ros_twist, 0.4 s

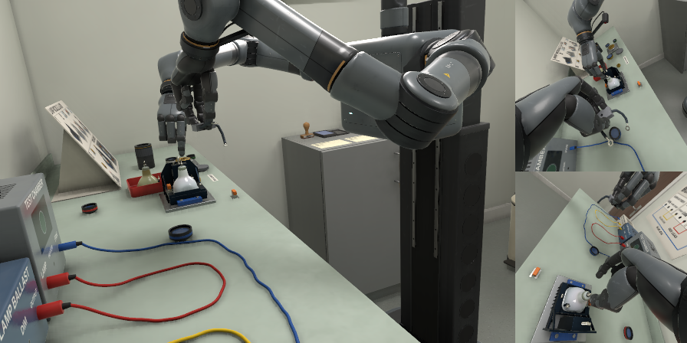R 584 -161 141, 9 -1 -100, 39 92 2, 20, tips 17 20 123, 26 70 125, 6 43 75, -13 40 66. L 577 64 227, 0 0 -100, -18 98 0, 15, tips 17 -31 123, 25 -62 125, 6 -62 124, -14 -43 56. Base. Camera 784 791 322, -37 -89 -26, -91 41 -10

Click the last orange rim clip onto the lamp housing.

right_twist: {linear: {x: -0.188, y: 0.076, z: -0.082}, angular: {x: -0.03, y: -0.35, z: 0.15}}
right_gripper: {position: 0.019}
right_thumb: {thumb_x: 0.000, thumb_y: 0.000, thumb_z: 0.000}
right_index: {index_x: 0.000, index_y: 0.000, index_z: 0.000}
right_middle: {middle_x: 0.000, middle_y: 0.000, middle_z: 0.000}
right_ring: {ring_x: 0.000, ring_y: 0.000, ring_z: 0.000}
left_twist: {linear: {x: 0.000, y: 0.000, z: 0.000}, angular: {x: 0.00, y: 0.00, z: 0.00}}
left_gripper: {position: 0.001}
left_thumb: {thumb_x: 0.000, thumb_y: 0.000, thumb_z: 0.000}
left_index: {index_x: 0.000, index_y: 0.000, index_z: 0.000}
left_middle: {middle_x: 0.000, middle_y: 0.000, middle_z: 0.000}
left_ring: {ring_x: 0.000, ring_y: 0.000, ring_z: 0.000}
cmd_vel: {linear: {x: 0.000, y: 0.000}, angular: {z: 0.000}}
